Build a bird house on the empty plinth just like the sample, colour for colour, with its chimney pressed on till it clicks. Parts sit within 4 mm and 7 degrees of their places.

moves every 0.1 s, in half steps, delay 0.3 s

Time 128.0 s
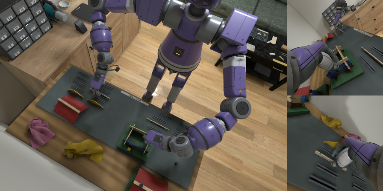C562 R456734376497600494454493411013t515533625i523561626m507560625r490540566e456650465 L530716299488599503588512453000t515461624i523446626m506447625r490457556e616658322

L499500496
L499502496
hold
L498504498500500498500
L498506500
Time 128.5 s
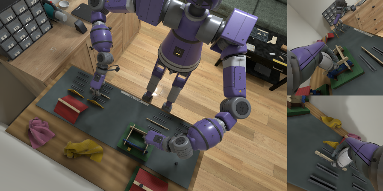C562 R456734376497600494454493411013t515533625i523561626m507560625r490540566e456650465 L530716299488599503588512453000t515461624i523446626m506447625r490457556e616658322

L498506500
L500508500502500500500
hold
hold
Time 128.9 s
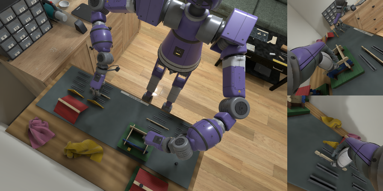C562 R456734376497600494454493411013t515533625i523561626m507560625r490540566e456650465 L530717298488599503588512453000t515461624i523446626m506447625r490457556e615658322

hold
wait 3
Lt501494498i499504498m500504498
L500500500t500501500i500501500m500501500
L502498500i500499500m500499500
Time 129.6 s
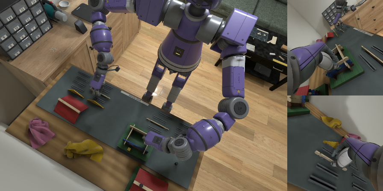C562 R456734376497600494454493411013t515533625i523561626m507560625r490540566e456650465 L530718298488599504588512453000t515461624i523446626m506447625r490457556e614659323

L502496500t500501500i500498500m500498500
L500494500t500501500i500497500m500497500e501488496
L500488500t500502500i500497500m500497500e501486494
L504480501500496498500t500507500i500492500m500492500r500501504e511488495
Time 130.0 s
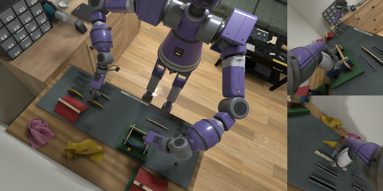C562 R456734376497600494454493411013t515533625i523561626m507560625r490540566e456650465 L530717299488599504588512453002t515463624i523446626m507446626r490457556e614659323

L508476501500492498500t500502500i500498500m500497500r500501505e523490497
L518476500500482500500t500501500i500498500m500497500r500501505e545488498
L532484502500468500500r500501505
L546502506500454498500r500501505
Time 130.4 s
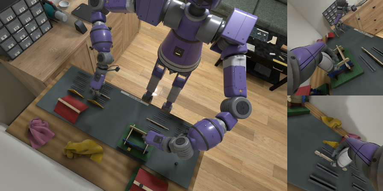C562 R456734376497600494454493411013t515533625i523561626m507560625r490540566e456650465 L530715299489599503588511455012t515467624i523440626m507440626r490458558e616657322

L554512507502446498500
L559522508502440500500
L563526509502436500500
L561528510502438498500
